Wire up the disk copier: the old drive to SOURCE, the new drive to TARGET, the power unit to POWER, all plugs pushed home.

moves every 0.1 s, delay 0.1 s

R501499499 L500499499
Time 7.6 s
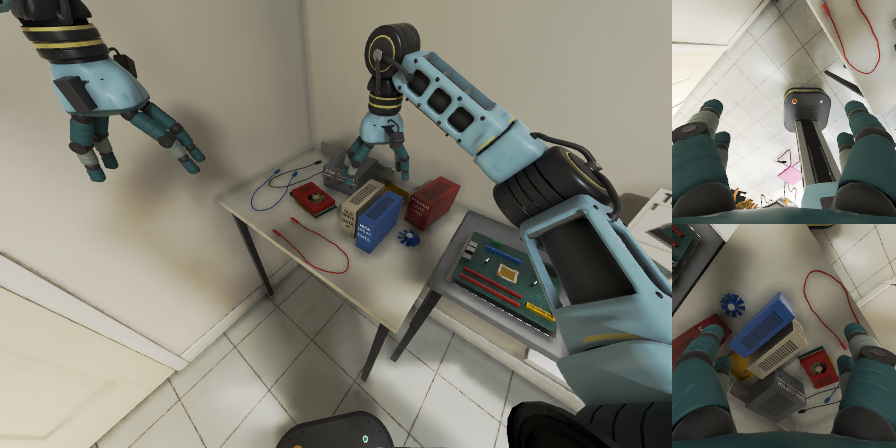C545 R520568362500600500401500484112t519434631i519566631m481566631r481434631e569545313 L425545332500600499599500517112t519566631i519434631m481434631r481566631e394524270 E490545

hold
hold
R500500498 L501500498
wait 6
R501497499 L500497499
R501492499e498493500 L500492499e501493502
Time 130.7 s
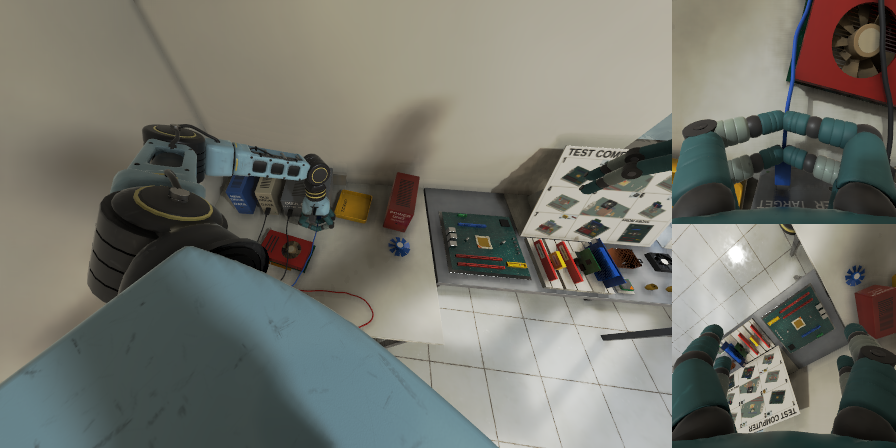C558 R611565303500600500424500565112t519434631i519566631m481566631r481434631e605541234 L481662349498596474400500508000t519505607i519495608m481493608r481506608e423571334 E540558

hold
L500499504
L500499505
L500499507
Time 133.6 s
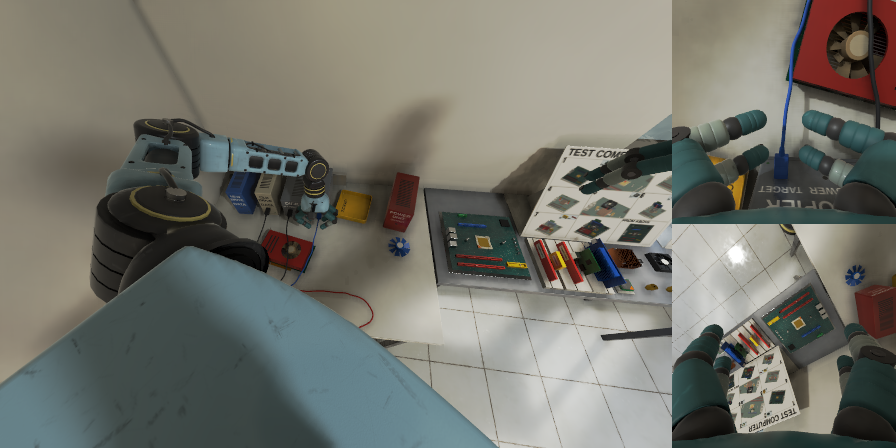C558 R611565303500600500424500565112t519434631i519566631m481566631r481434631e605541233 L479656348499597474400500504028t519522609i519478609m481478609r481522609e419566333 E540558

L440495483502473501500t500501500i500499500m500498500r500501500
L427500483502466501500i500499500m500499500r500501500
L420501483503462501500t500501500i500498500m500498500r500502500
L418501484503461501500m500499500
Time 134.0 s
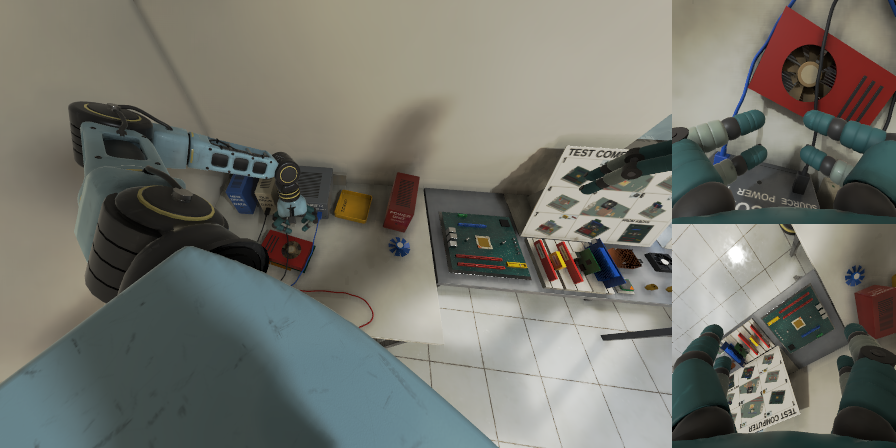C558 R611565303500600500424500565112t519434631i519566631m481566631r481434631e605541233 L460656343506597478404500473030t519523610i519477609m481477609r481523609e406553325 E540558

L418501484503460502500t500501500m500499500
L419503485503460502500e481460471
L420505485503460502500t500501500i500499500m500499500e485468473
L422509486503462502500
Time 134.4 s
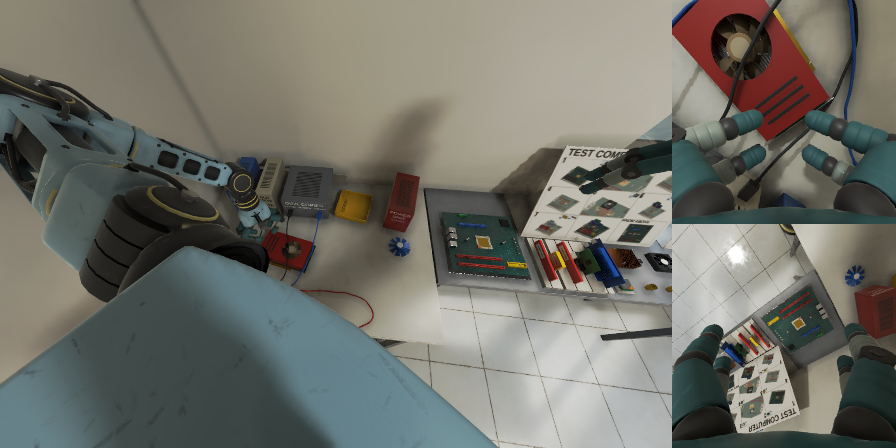C558 R611565303500600500424500565112t519434631i519566631m481566631r481434631e605541234 L435657339512598485424500435033t519524610i519475609m481476609r481525609e399540315 E540558

L428513486503465502500
L446518489502475502500
L466522492
L483518495
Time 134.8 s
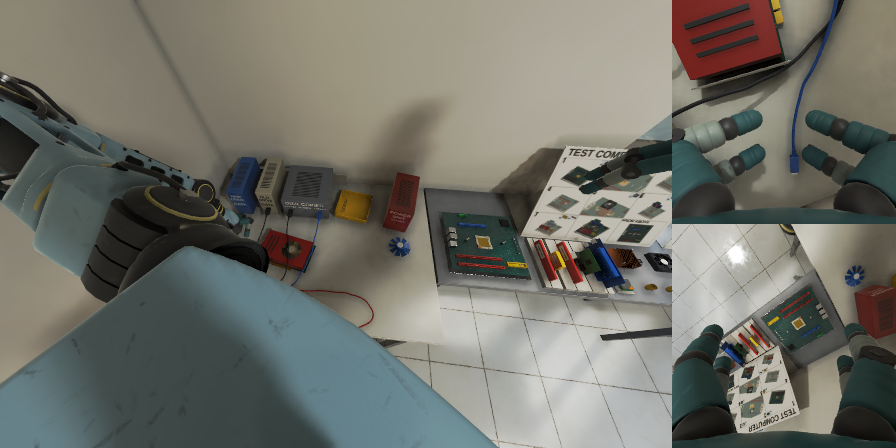C558 R611565303500600500424500564112t519434631i519566631m481566631r481434631e606541234 L417662335515598491447500415033t519525610i519475609m481475609r481525609e397538312 E540558

hold
hold
hold
hold
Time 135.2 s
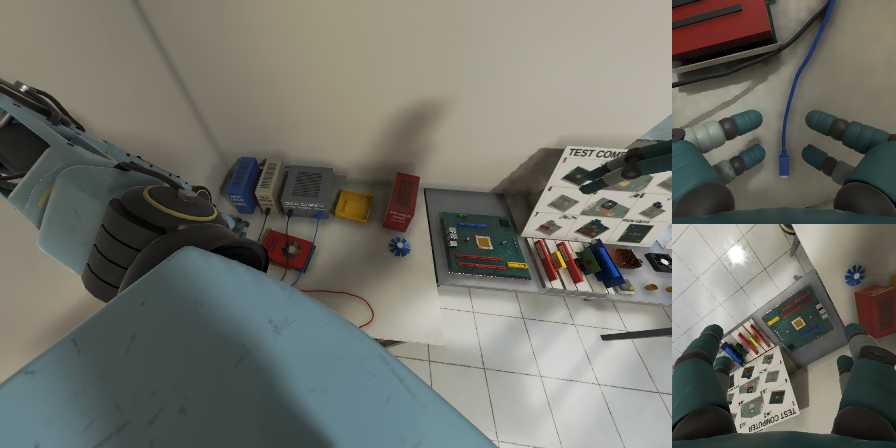C558 R611565303500600500424500565112t519434631i519566631m481566631r481434631e605541233 L415665335515599491448500414033t519525610i519475609m481475609r481525609e397540313 E540558

hold
L495507503t500496500i500505500m500505500r500496500
L489514506500499500500t500497498i500505498m500505498r500495498
L486518508t500496500i500504500m500504500r500496500
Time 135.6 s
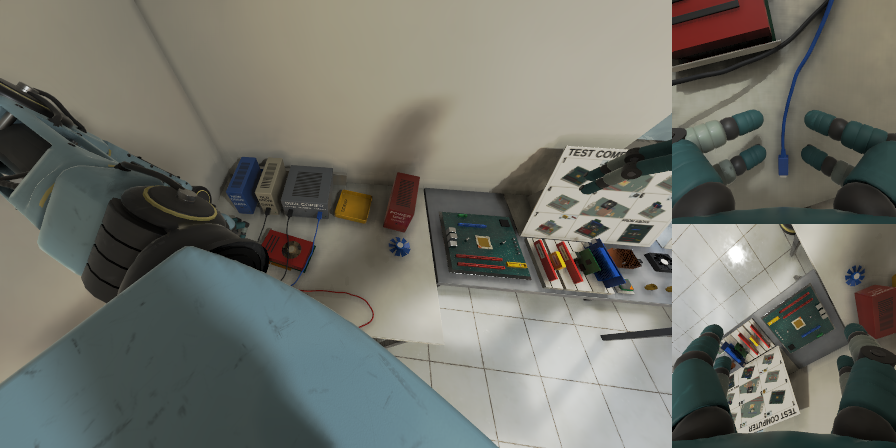C558 R611565303500600500424500565112t519434631i519566631m481566631r481434631e605541234 L414666336515599491448500414028t519522609i519478609m481478609r481522609e398541314 E540558

L485518508t500495500i500505500m500505500r500495500
L489516506
L492514504t500497498i500505498m500505498r500495498
L496510502t500499500i500501500m500501500r500499500
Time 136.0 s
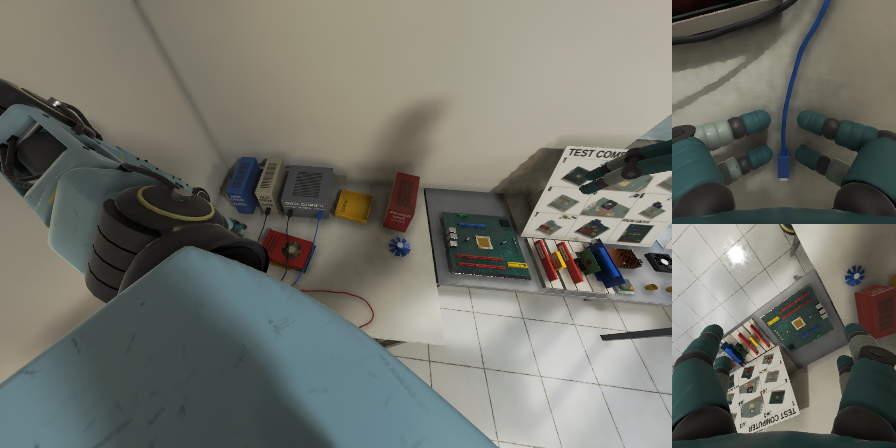C558 R611565303500600500424500565112t519434631i519566631m481566631r481434631e606541233 L410672338515598491449500414018t519517609i519483609m481483609r481517608e399546316 E540558

hold
L499502500i500500501
Lm500499502r500501502
hold
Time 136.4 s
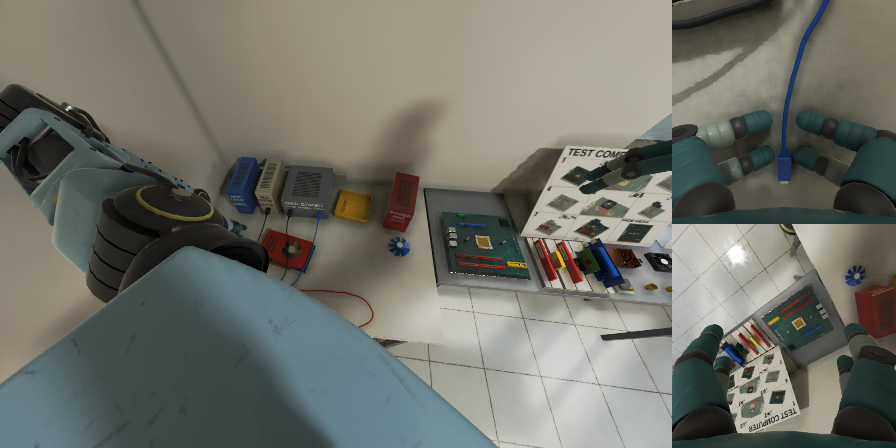C558 R611565303500600500424500565112t519434631i519566631m481566631r481434631e605541234 L409673339514599492449500414018t519517609i519483609m481484608r481516608e399547317 E540558

hold
L500501499500500500500t500495500i500505500m500503502r500497502
Lm500504501r500496501
Lt500495500i500505500m500504501r500496501
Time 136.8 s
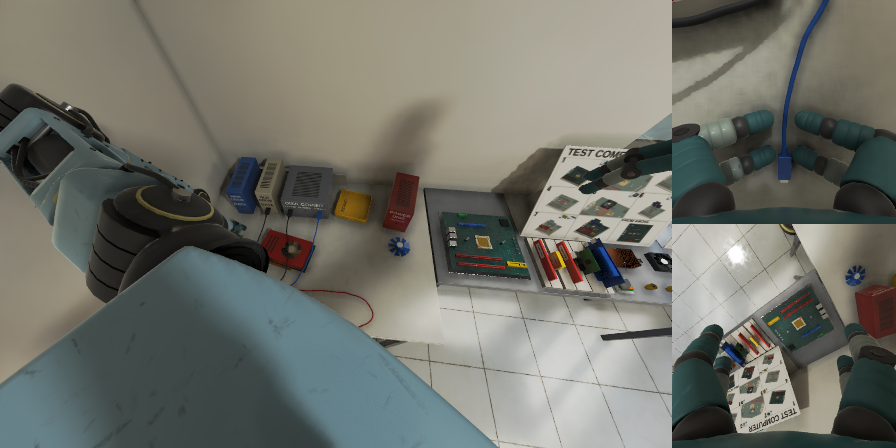C558 R611565303500600500424500565112t519434631i519566631m481566631r481434631e605541234 L409673339514599492449500414013t519515609i519486609m481485608r481515608e399547317 E540558

Lt500495500i500505500m500504501r500496501
Lt500495500i500505500m500499501r500501501
Lt500495500i500505500
Lt500495500i500505500
